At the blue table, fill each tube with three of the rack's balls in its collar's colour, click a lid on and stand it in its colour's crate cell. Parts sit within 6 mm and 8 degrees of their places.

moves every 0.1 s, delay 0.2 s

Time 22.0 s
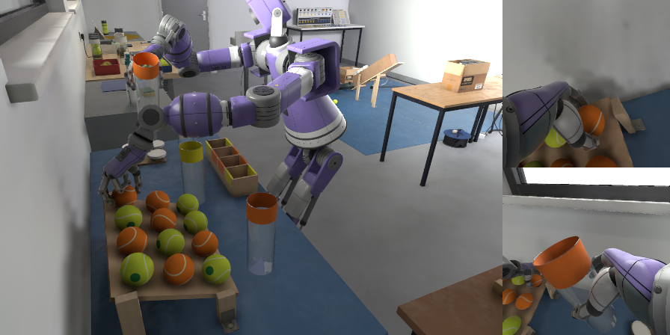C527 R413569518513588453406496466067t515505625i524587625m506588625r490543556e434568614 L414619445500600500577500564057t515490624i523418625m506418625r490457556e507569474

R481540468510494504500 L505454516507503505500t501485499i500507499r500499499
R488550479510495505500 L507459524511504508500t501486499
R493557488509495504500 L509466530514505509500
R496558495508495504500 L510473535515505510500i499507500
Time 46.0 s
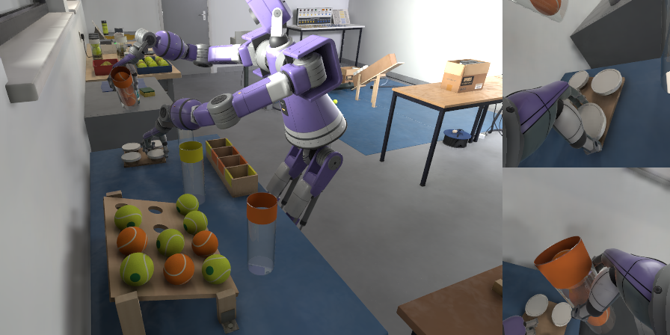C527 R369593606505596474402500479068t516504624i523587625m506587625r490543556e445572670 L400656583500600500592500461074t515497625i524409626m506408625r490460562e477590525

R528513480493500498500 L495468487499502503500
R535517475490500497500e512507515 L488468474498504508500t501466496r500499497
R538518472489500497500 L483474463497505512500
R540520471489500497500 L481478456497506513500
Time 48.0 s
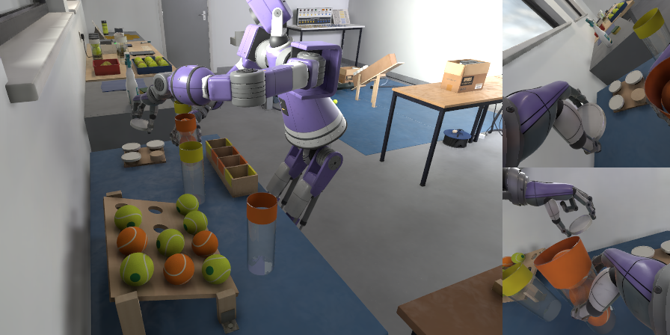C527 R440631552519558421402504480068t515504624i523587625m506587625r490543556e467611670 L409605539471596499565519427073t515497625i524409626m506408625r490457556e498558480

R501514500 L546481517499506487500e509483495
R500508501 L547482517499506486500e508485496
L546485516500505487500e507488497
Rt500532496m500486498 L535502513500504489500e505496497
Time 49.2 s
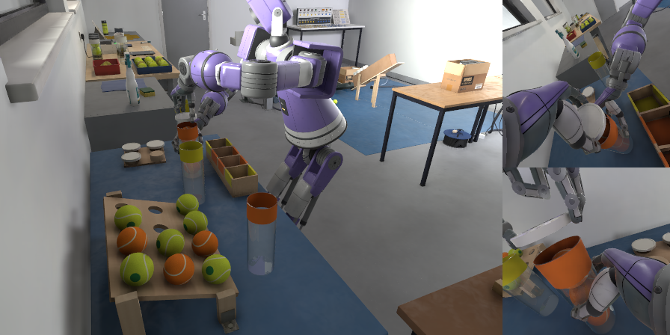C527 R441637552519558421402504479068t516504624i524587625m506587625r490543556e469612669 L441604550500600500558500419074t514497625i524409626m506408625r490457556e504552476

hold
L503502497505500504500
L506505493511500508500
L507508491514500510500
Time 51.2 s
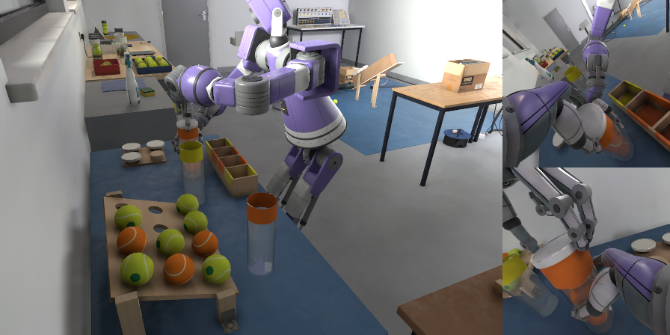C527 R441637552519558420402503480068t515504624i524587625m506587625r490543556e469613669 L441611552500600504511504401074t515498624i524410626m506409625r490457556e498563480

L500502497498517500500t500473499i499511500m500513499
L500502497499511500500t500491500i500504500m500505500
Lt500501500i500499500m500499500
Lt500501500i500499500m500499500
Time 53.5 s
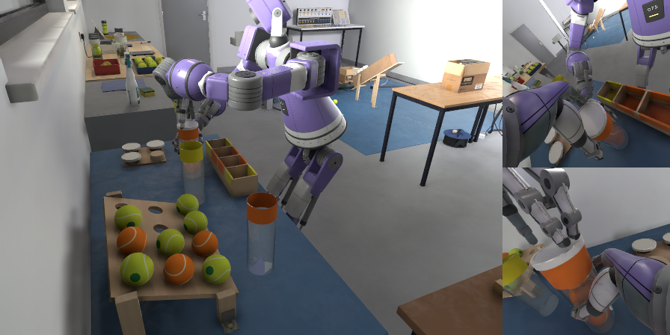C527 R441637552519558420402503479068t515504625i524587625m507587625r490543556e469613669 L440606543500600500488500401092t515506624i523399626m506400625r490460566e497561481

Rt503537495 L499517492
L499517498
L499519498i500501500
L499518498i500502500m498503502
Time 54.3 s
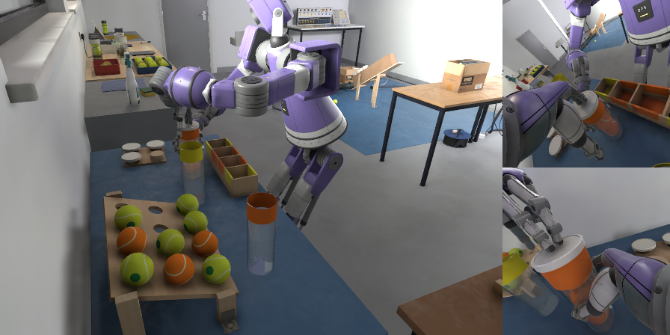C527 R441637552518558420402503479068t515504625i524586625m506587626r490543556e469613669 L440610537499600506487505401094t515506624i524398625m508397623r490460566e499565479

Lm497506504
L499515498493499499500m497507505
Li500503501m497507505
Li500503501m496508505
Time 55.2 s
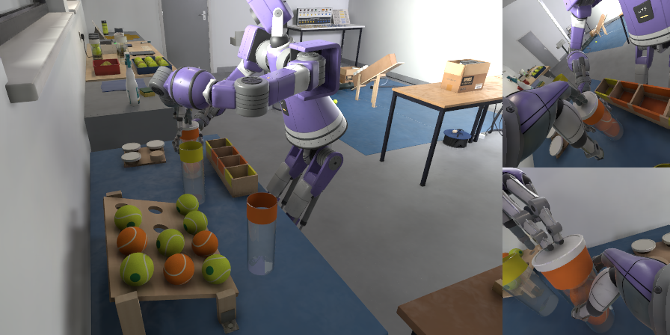C527 R441637552518558420402502479067t515505625i524587625m506587626r490543556e469613670 L440610537499600507487506401092t515506624i523401626m507397625r490460566e499565479

Rt500499500i501500500m500500501 L499509499i501500500
R499501500i500501500m500501500 L499502503i500499500m497510503
Rt500499500i500502500m500502500 L499493509m498510502
R500501500500500500500t500499500i500502500m500502500 L501491520i500499499
Rt500497500i500503500m500503500 L503494532m501500498
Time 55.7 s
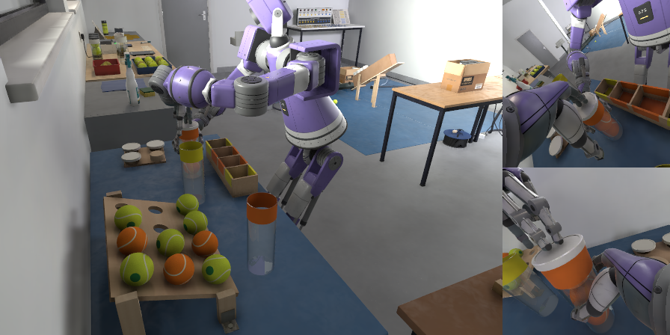C527 R441637552518558420402503479072t515502624i524589625m506589626r490543556e469613670 L440608538500600504487504401090t515506624i524401626m505402628r490460566e498564480

R500500500t500492500i500509500m500508500r500499504 L504502531m502494497e490495509
Rt500490500i500511501m500510500r500499505 L503511521i500499500m502493497
R499499502t500494500m500508499r500499505 L501514509
R498496505501500499500r500499505 L501514503
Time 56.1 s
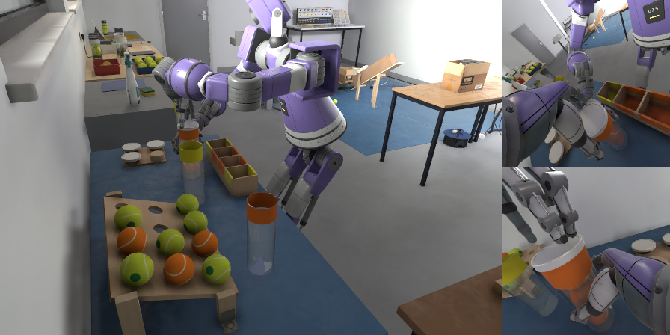C527 R441637552518558420402502479085t515496624i524596625m507595626r490542558e469613670 L441607549500600500488500401090t515506624i524400625m505403626r490460566e494562483

R496490513r500499505 L500510501m501499500
R494484522
R494480529
R493479530
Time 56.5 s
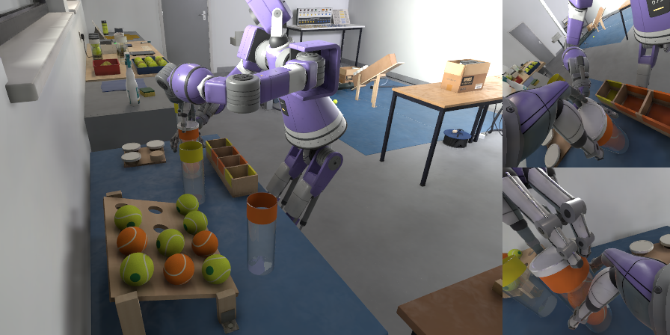C527 R439634556519558421402503480094t515492624i524600626m507601625r490541565e468608675 L441612551500600500488500401092t515507624i524400625m506400625r490460566e494564484

R494483524
R496488516
R498494509
hold
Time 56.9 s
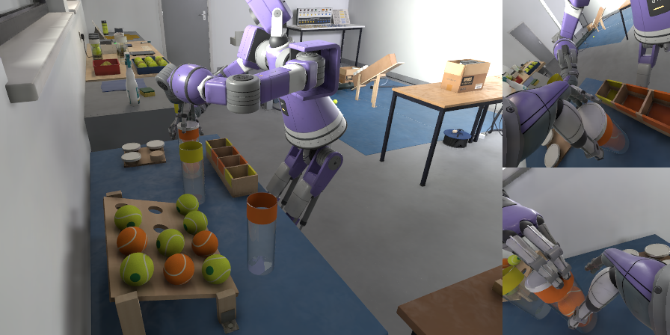C527 R437626567519558421402503480094t515492624i524600626m507601625r490541566e468596684 L441612551500600500488500401092t515506624i524400625m507400625r490460566e494564484

R500500500
Lt500499500i500501500m500501500
Lt500493500i500507500m500507500
Lt500487500i500512500m500512500
Lt500498500i500501500m500501500
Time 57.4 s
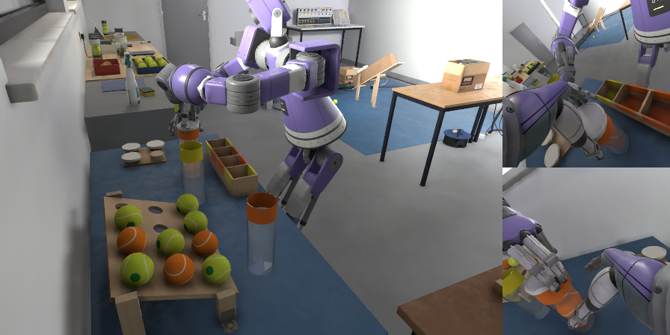C527 R437625568519558421402503479094t515492624i524600626m507601625r490541566e468595685 L441612551500600500488500401090t515506624i524401625m507401625r490460566e494565484

Lt500491501i500503501m500503500r500500499
Lt500477500i499510501m499509499r500500497
Lt501465498i499517501m499517499
L500496500t501468497i499517500r500500497
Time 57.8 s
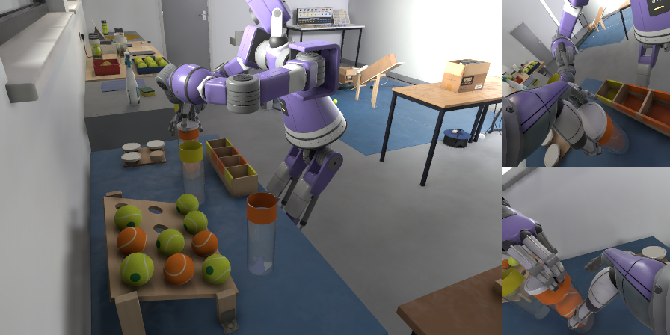C527 R437625568519558421402503479094t515492624i524600626m507601625r490541566e468595685 L441612551500600500488500401077t515498625i524406626m507406625r490460566e494565484

L500489500t502467496i499518500m500518498r500500497
L504477498
L509465496r500500497e506482494
L519459491e514478488
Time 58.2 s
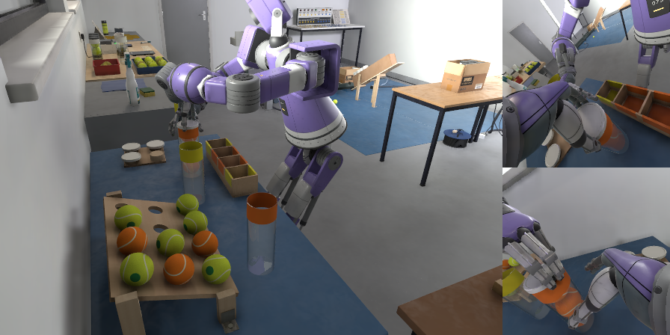C527 R437625568519558421402503479094t515492624i524600626m507601625r490541566e468595685 L442609551500600500488500401074t515496625i524408626m506407625r490460561e494563483

L529459487r500499497e523480482
L538461487500501500500e527482481
L542465493e527484483
L542473507r500499498e521487488
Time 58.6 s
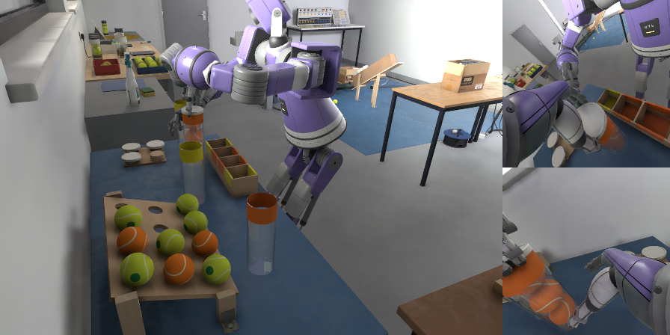C527 R437625568519558421402503479094t515492624i524600626m507601625r490541566e468595685 L451592546499600500488500401074t515496625i524408626m506407625r490459558e503554476

L541485524e510491495
L534498536500501499500e498493502
L524508541r500499500e487495509
L514510535e485497510
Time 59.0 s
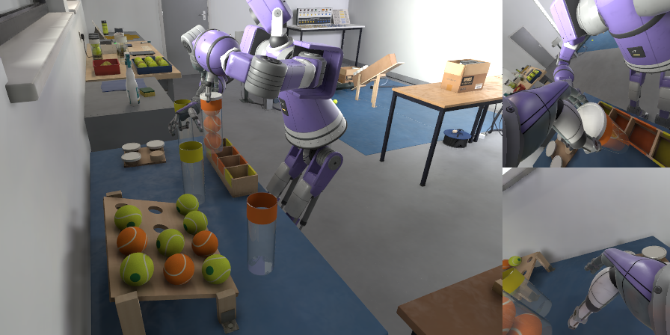C527 R437625568519558421402504479094t515492624i524600626m507601625r490541566e468595685 L469583552499600499487499401074t515496625i524408626m506407625r490458556e508549474

L508509524
L504505513
L502502505
hold
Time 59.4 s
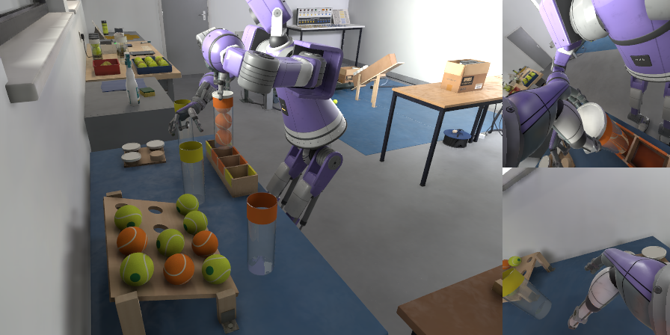C527 R437625568519558421402503479094t515492624i524600626m507601625r490541566e468595685 L475587564500600499486499401074t515496625i524408626m506407625r490457556e503548477

hold
hold
L499505500
L499512500
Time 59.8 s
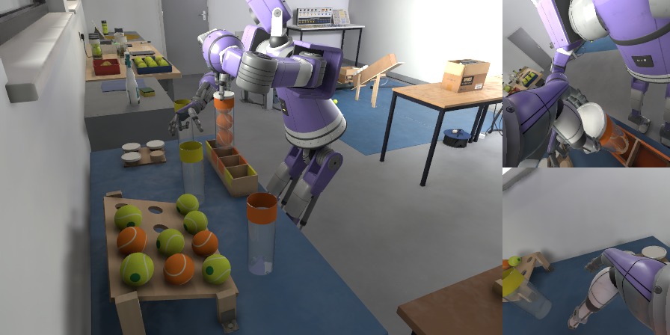C527 R437625568519558421402503479094t515492624i524600626m507601625r490541566e468595685 L475587565500600500486500401074t515496625i524408626m506407625r490457556e503549477

L500517500
L500521501
L500526500e500513498
L500529500e499513500
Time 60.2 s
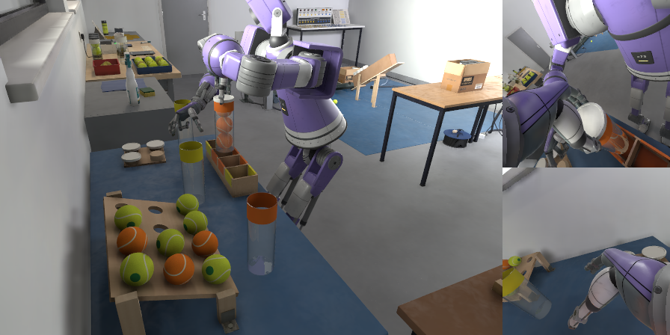C527 R437625568519558421402503479094t515492624i524600626m507601625r490541566e468595685 L475593565500600500486500401074t515496625i524408626m506407625r490457556e502553477

L500528500e500513499
L500526500e500512499
L500520500e501510498
L501513500e500507500
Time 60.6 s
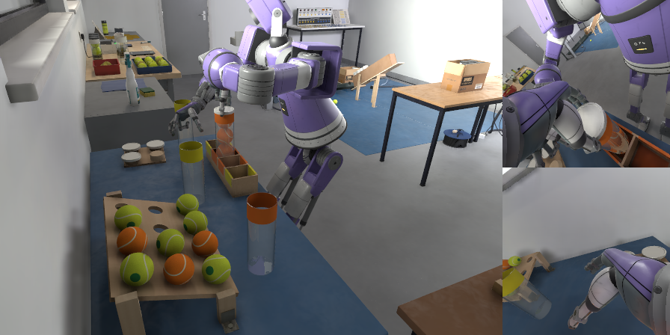C527 R437625568519558421402503479094t515492624i524600626m507601625r490541566e468595685 L475605565500600500486500401074t515496625i524408626m506407625r490457556e502558477

L501506500e501503499
Le500501500
hold
hold
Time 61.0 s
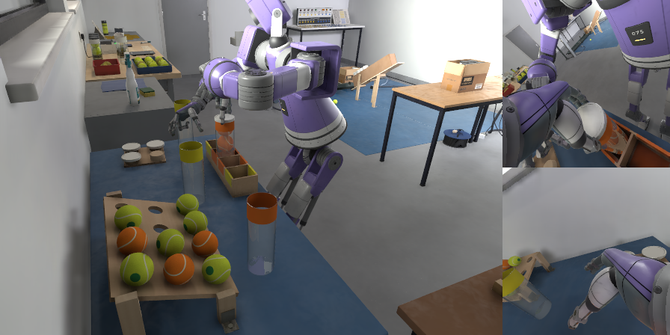C527 R437625568519558421402503479094t515492624i524600626m507601625r490541566e468595685 L475610565500600500486500401074t515496625i524408626m506407625r490457556e502560476

L500500500t500475498i498513500m501513499
Lt500491500i499504500m500505500
Lt500501500i500499500m500499500
Li500498500
Lt500501500i500498500m500498500
Lt500501500i500498500m500498500
Lt500505500i500496500m500495500r500501501
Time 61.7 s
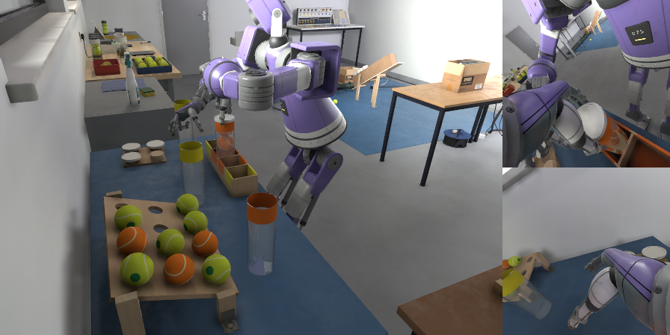C527 R437625568519558421402503479094t515492624i524600626m507601625r490541566e468595685 L475610565500600500486500401080t515500624i524405626m506405625r490457556e502560476

Lt500505500m500497500r500501505
Lr500502506
Lr500502506
R500499500 L500499500r500501505
R500494500500499500500 L500494500
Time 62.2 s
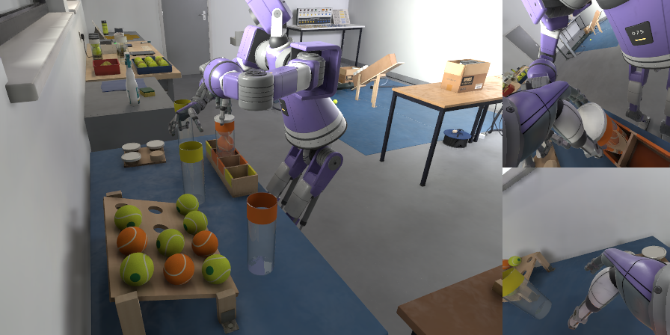C527 R437625568519558421402503479094t515492624i524600626m507601625r490541566e468595685 L475610565500600500486500401088t515505624i524402625m506402625r490460562e502560476

R500486500500497500500 L499487499r500500502
R499473500499495500500 L498478491500498500500
R499462500499493500500e488470505 L496474481500495500500t500497500i500503500m500503500
R499452500500491500500 L493481465500491500500t500495500i500505500m500505500
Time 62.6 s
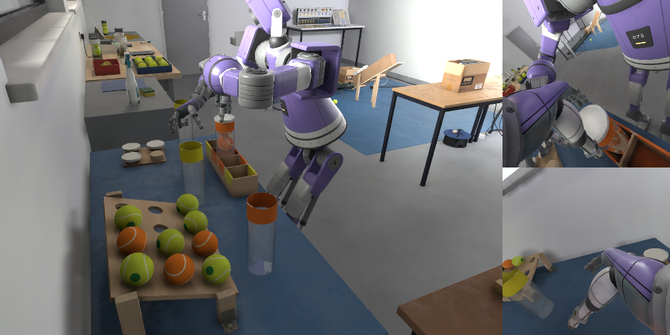C527 R437619568522558421403503476094t515492624i524600626m507601625r490541566e466591686 L474605564500600500487500401088t515505624i524402625m506402625r490460566e503558476

R499448499500490500500 L490494453500488499500t500498500i500502500m500501500e538498479
R498445497499489500500 L489500446500486499500t500492501i499504500m500505500e541502480
R497446495499489499500 L489500446500486500500t500499500i500501500m500501500e539503484
R497449487499488499500 L489500446500486500500t500492500i500504500m500504500r500500499e537503487
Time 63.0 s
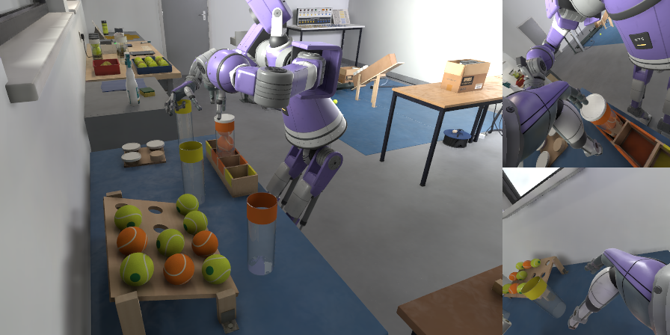C527 R436598568532558425407503462094t515492624i524600626m507601625r490541566e461578687 L470600546500600500504500400079t515500625i524406626m506405625r490460566e518556468

R497454476499486500500 L489500447500486500500t500502499i500499500m500499500r500500501
R497465463499486500500 L489501447499486500500i500499500r500500501
R496475452499486499500 L489500445499486500500
R495487447499488499500 L489500445499486500500
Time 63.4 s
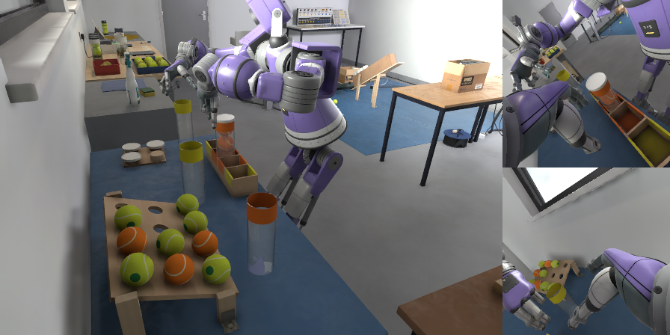C527 R436579559546557432416503445094t515492624i524600626m507601625r490541566e449577675 L466600523500600501524501403076t515498624i524407626m506407625r490460566e532558463

R495495446499489500500 L489500447500486500500
R495499446499490500500 L489500448500486500500e511497499
R495503445499490501500 L489501447499486500500
R495510446499489501500 L489503446499486500500
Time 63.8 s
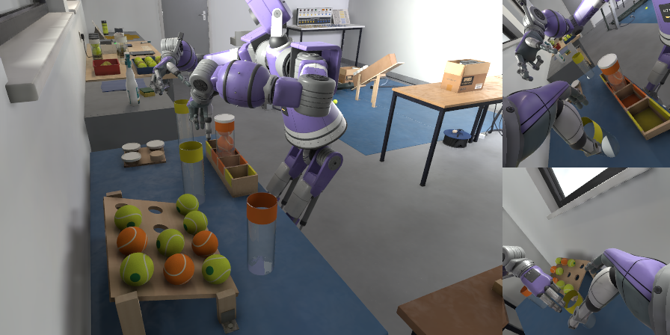C527 R434575536559556441428503431094t515492624i524600626m507601625r490541566e438580649 L461600500500600501544501410077t515499624i524407626m506407625r490460566e540559462

R494519448499488500500 L489507446499486500500
R495531458499488500500 L489512449499486500500
R496542469499488500500 L490518453499486500500
R497550482499489500500 L491524459499486500500
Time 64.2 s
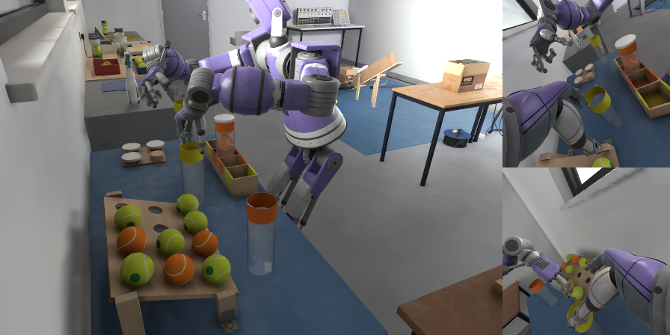C527 R433582515569555453442502418094t515492624i524600626m507601625r490541566e436584624 L456603477500600500562500421077t515499624i524407626m506407625r490460566e541560462

R498554490499490500500e511521480 L492526465499487501500
R498557496499490500500e511519483 L495522476500490501500
R498554498499490501500 L497514487500494500500
R499551499499491501500 L499507495499497500500
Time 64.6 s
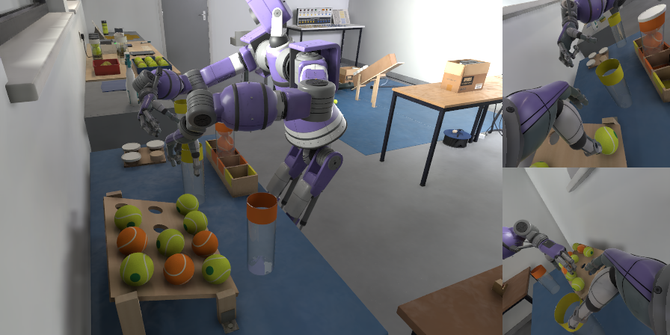C527 R432604510576554464456501410094t515492624i524600626m507601625r490541566e441592614 L453613462500600501575501434077t515499624i524407626m506407625r490460566e540563462

R500545499500492501500
R500533500500494500500 L500500500
R500520500500496500500
R500509500
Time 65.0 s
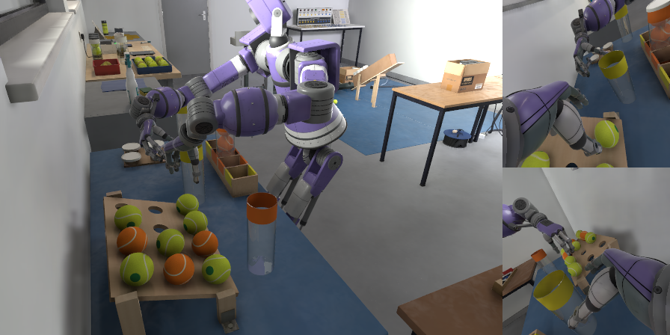C527 R432622510580554473468500405094t515492624i524600626m507601625r490541566e445596605 L453615461500600500577500436077t515499624i524407626m506407625r490460566e540564462

hold
hold
R504504499 L500505500
R511508497 L500511500
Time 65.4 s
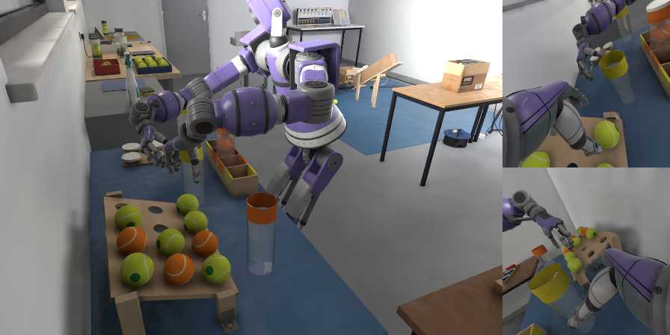C527 R432625510580554474469500405094t515492624i524600626m507601625r490541566e446596603 L453615461500600500576500436077t515499624i524407626m506407625r490460566e539564462

R521515494 L501521501e499503500
R528519492 L501529501
R530521491 L500534500
R527518492 L500535500
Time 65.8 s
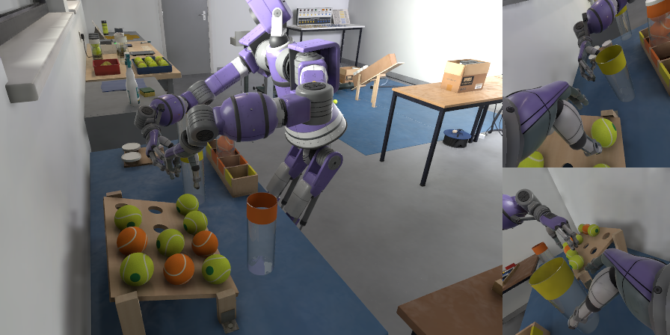C527 R440631508580554474469500405094t515492624i524600626m507601625r490541566e449602605 L453623461500600500576500436077t515499624i524407626m506407625r490460566e539565462

R520514494 L500531500
R514510496 L500527500
R507504497 L500520500
L500514500
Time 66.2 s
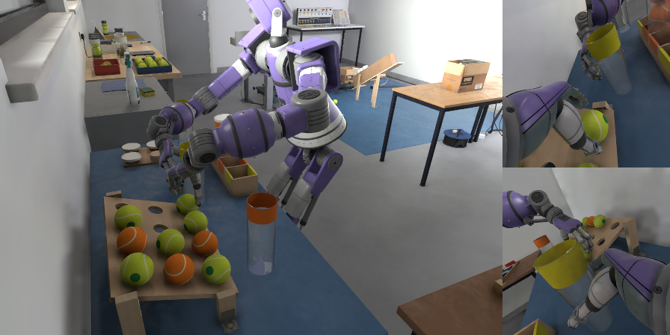C527 R449637505580554474469500405094t515492624i524600626m507601625r490541566e452607606 L453636461500600500576500436077t515499624i524407626m506407625r490460566e537571463

R500500500 L500506500
hold
L500500500
Rt500502500m500496500 Lt500496500i500502500m500503500
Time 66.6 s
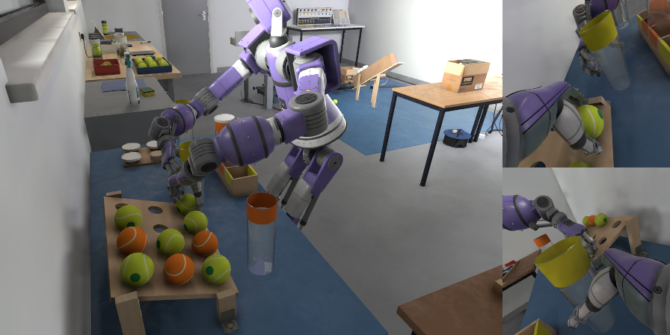C527 R450637505580554474469500405094t515492624i524600626m507601625r490541566e453607606 L453640461500600500576500436077t515499624i524407626m506407625r490460566e537572463

Rt500508500i500496499m500491500 Lt500494500i500508500m500509500
Rt500511500i500492499m500487500 Lt500494500i500511500m500512500
Rt500511499i500492499m500487500 Lt500494500i500504500m500505500
Rt500509499i500491499m500495500 Lt500494500i500504500m500499500
Rt500499500i500495500m500500501 Lm500503500r500500499
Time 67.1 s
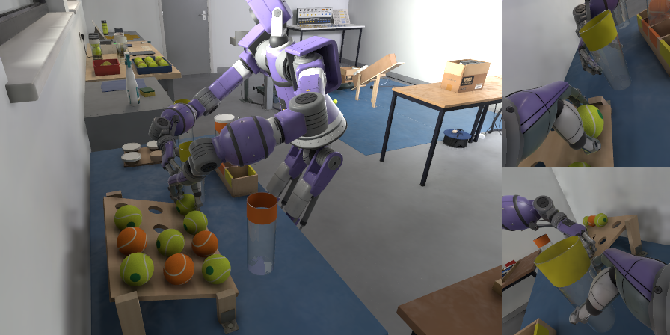C527 R450637505580554474469500405075t515502625i524593626m506590625r490541566e453607606 L453640461500600500576500436063t515494624i524416626m506415625r490460566e537572463

Ri500499500 Lt501483499i499509499m500511498r500500497
Rt500515500i499495500m500493499r500500499 Lt502471496i499515499m500517497
Rt501531498i499489500m500487498r500500497 Lt502466494i499516498m500517496r500500497
Rt502538494i499482499m499482496 Li499516498m500517496r500500497
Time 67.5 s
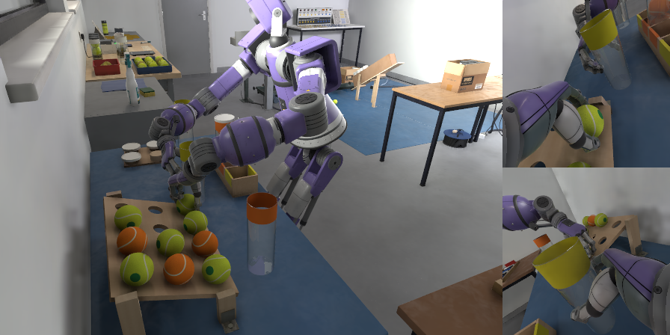C527 R450637505580554474469500405072t515502624i524589625m507589626r490541566e453607606 L453640461500600500576500436059t515491624i524417625m506417625r490460564e537572463

R500499500m499482497r500500497 L500499500t501473495i499514498m500515497r500500497
R500493500i499482499r500500497e495496503 L500494500t501479497i499511499m500511498r500500497
R499486500 L500486500t501485499i499507500m500508499r500499497
R494479500502502502500t502534495r500501497 L500473500t500489500i499505500m500506500e505487498
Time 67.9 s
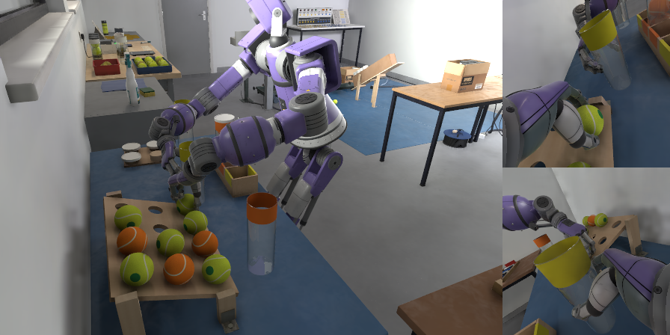C527 R450637505580554474469500405067t515506624i524588625m506588625r490541562e452607606 L453640461500600500576500436055t515489624i524419625m507418625r490460561e537572463

R488474500503504504500t502532495i499483499m500483497 L499463501501499500500t500492500i499504500m500505500r500499497e503483497
R483478500505507508500t501530497i499484500m500484498r500501497 L495462503502496500500t500493500i500503500m500504500r500499498
R479485501508510511500t501528497i499485500m500485498 L491467505504492499500t501490499i500504500m499506499r500499499
R476489500509511512500t501527497i499486500m500486498r500501498 L488474505505487499500t501484498i499507499m499509498r500499500
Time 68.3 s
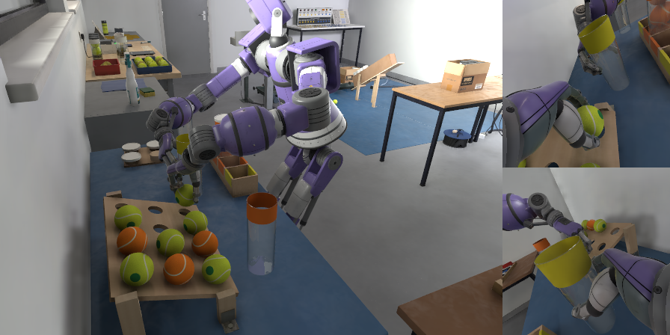C527 R446628505576559472465502406067t515506624i524588625m506588625r490542559e447601609 L452628461500600501577501437058t515491625i524418626m507417626r490459557e539566462

R475492500509512512500t502529497 L488481505507484499500t501476497i499511499m500513497
R474493499509512512500t502531496i499484499m500484497r500501499 L487483505507483500500t501477497m500512497
R473493499510512512500t502532495 L486483506507483500500t501479498i499509499m500511498r500499499
R475493499510511512500 L486485507507483500500t501482498i499508499m500509498
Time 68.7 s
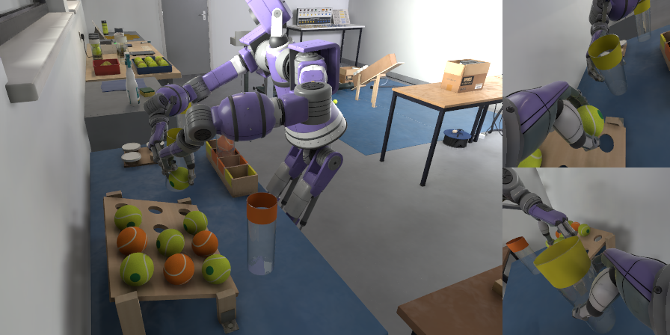C527 R435624505559575470449506414068t515506624i524588625m506588625r490543556e441593611 L447617464500600509588504453057t515490624i524418625m506418625r490458557e539564462

R475493499509512512500t502532496 L486485507508483500500t501484499i499507500m500508499
R475493499509512513500 L486485507508483500500t501486499i499506500m500507499
R474493499510512513500t502530497i499485500m499485498 L485484507507483500500t500487499i499505500
R473493499510512513500e498478486 L485484507507483500500m500507499e497490500
